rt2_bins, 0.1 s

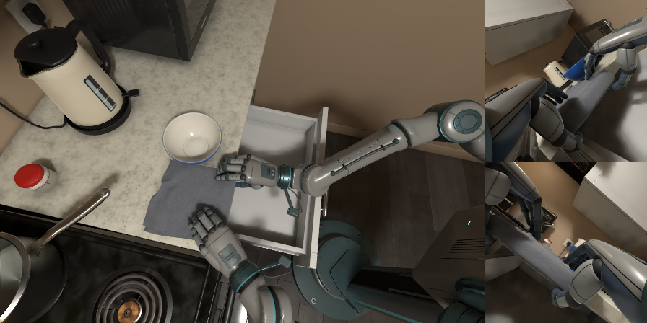R 613 322 900, 57 52 -64, 48 43 77, 56, tips 15 12 122, 21 83 123, 4 83 123, -12 83 119, -28 84 106. L 546 425 905, 62 -3 -78, -78 2 -62, 73, tips 15 -4 122, 21 -92 122, 4 -92 123, -13 -92 119, -28 -92 103. Camera 461 439 1480, 27 -29 -92, -66 -75 5

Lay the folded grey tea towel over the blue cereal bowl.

0 129 129 131 128 128 128 102 128 128 128 128 128 128 128 128 128 128 128 128 128 128 128 129 129 131 128 128 128 56 128 128 128 128 128 128 128 128 128 128 128 128 128 128 128
